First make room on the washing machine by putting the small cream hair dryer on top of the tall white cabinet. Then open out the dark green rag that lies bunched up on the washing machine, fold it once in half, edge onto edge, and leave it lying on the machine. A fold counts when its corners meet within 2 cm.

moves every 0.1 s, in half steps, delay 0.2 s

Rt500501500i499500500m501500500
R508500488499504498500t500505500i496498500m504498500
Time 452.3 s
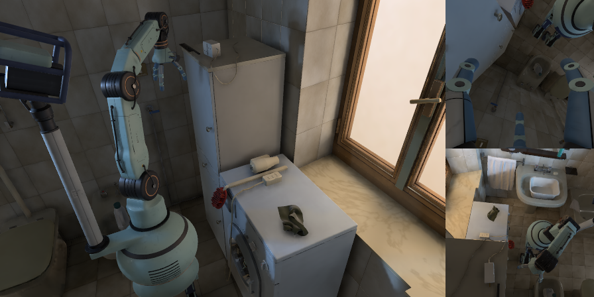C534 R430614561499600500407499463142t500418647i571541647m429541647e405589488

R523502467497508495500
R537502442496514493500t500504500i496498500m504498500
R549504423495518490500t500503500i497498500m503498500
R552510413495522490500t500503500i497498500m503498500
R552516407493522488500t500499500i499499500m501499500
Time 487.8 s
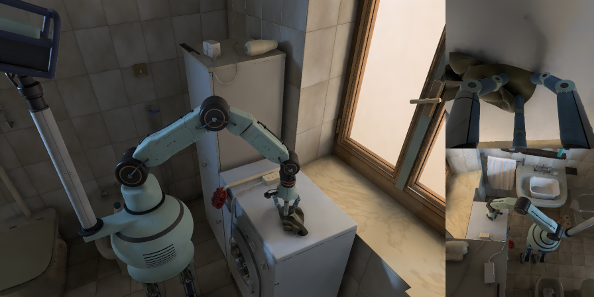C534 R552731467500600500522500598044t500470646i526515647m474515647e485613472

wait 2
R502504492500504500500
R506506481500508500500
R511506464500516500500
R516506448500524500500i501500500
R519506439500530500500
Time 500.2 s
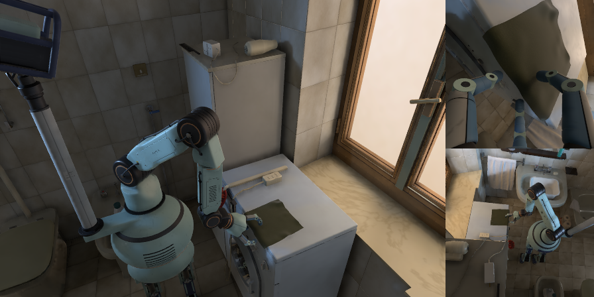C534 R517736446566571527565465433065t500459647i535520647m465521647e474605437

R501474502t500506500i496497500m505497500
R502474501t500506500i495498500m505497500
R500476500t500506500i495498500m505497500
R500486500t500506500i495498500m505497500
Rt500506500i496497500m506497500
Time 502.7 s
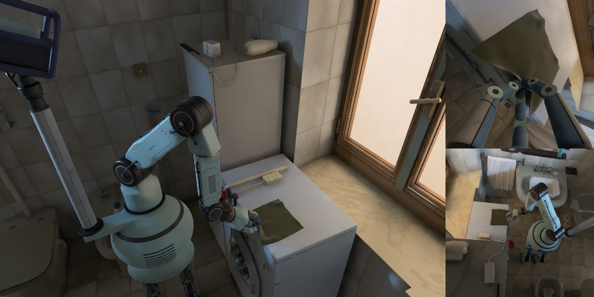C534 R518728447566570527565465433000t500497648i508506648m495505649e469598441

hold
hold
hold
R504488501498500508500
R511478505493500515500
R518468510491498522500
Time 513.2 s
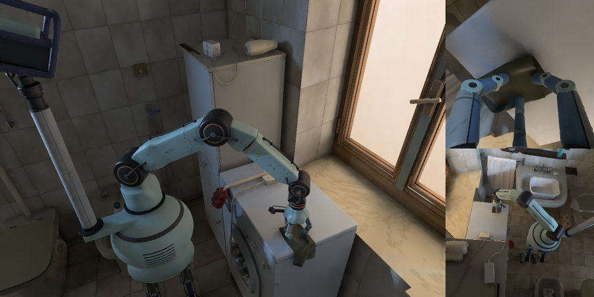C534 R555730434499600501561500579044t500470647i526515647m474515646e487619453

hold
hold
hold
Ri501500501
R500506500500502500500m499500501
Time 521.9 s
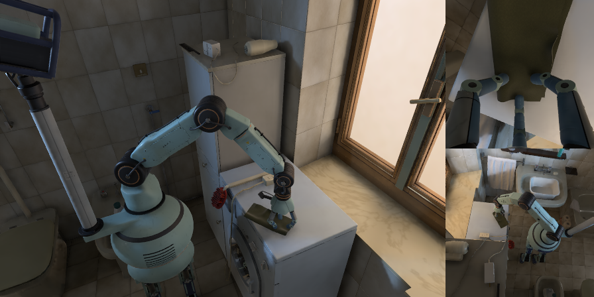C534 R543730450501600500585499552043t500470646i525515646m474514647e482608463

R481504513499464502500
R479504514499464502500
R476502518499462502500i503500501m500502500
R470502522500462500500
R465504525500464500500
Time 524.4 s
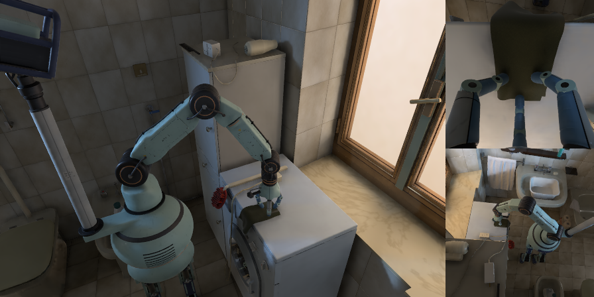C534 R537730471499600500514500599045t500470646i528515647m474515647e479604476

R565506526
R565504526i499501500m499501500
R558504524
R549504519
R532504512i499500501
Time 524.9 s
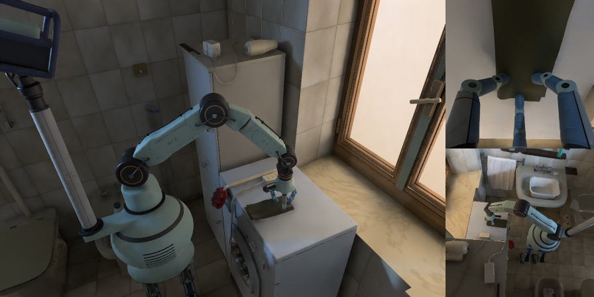C534 R554730478499600500514500599044t500470646i526516647m474514646e486615478

R515504505
hold
Ri500500501m499501501
Rt500499500i501500500m498502500
R500492500t500492500i508504500m491506500
R500472500t500495500i506503500m494504500
R498450499t500489500i512506500m490506500
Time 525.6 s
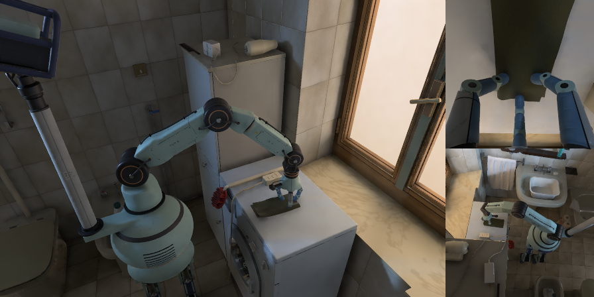C534 R558730480500600500514500599046t500469647i526516647m473516647e487617479

R492438498t500480500i518510500m484509500
R483432493t500470500i525514500m476514500
R472424487t500476500i521512500m480511500
R461416484i512507499m488507499
R453410481
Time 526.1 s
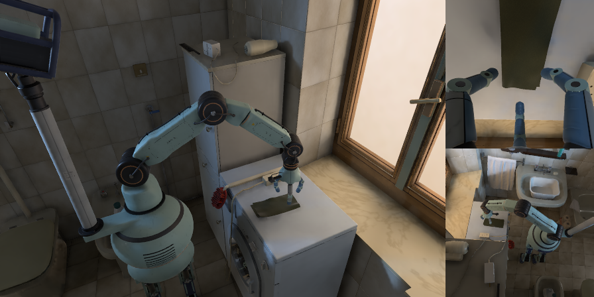C534 R555715479500600500514500599103t500440647i551530648m449530648e480606478

R453412481
R459420483
R467436486
R476452490
R485472493
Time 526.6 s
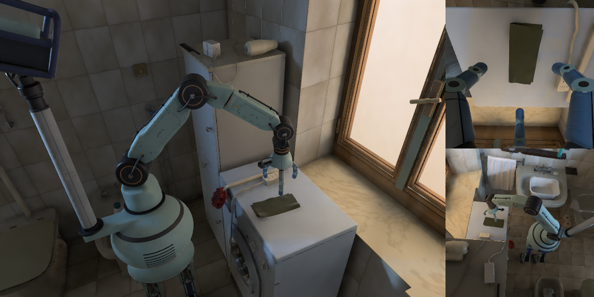C534 R544692474501600500514500599120t500432647i559534647m441534647e465590476

hold
hold
hold
hold
R483496495t500495500i505503500m495502500
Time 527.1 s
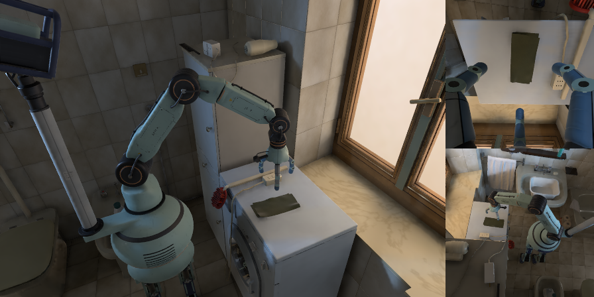C534 R541688473500600500514500599120t500432647i559534647m441534647e463588476

R461494490
R438492483
R425490477m499501500
R422488476
R427490480
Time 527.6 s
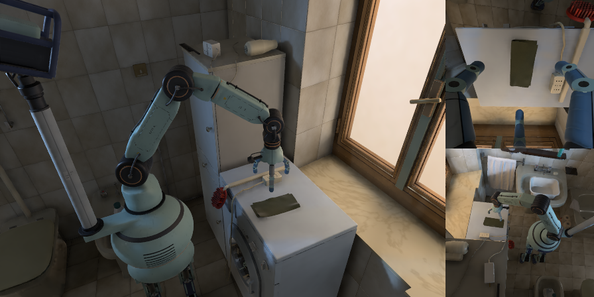C534 R531686470501600500514500599130t500427647i563537647m437536647e453581475

R444492485
R462494488
R481498494
R494500498
R500500500
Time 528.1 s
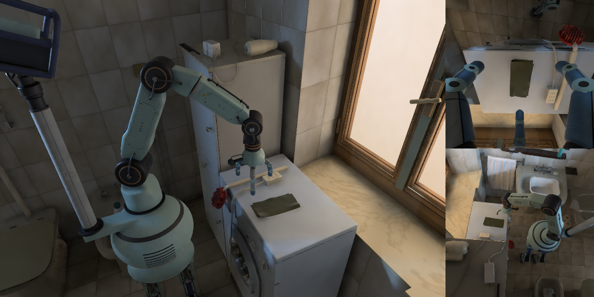C534 R516684465501600500514500599130t500427647i563537647m437536647e442576474

hold
hold
hold
hold
hold
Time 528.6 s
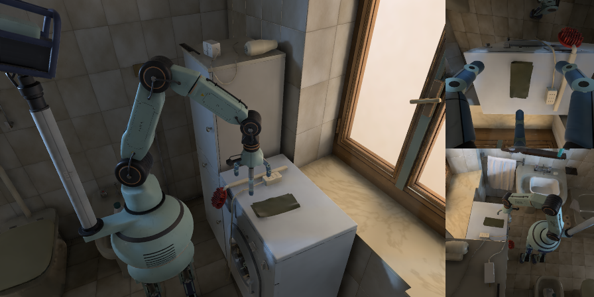C534 R516684465500600500514500599130t500427647i563537647m437536647e443576474

hold
hold
hold
hold
hold
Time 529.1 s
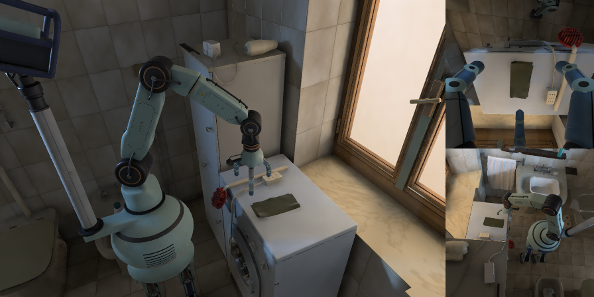C534 R516684465500600500514500599130t500427647i563537647m437536647e443576474

done
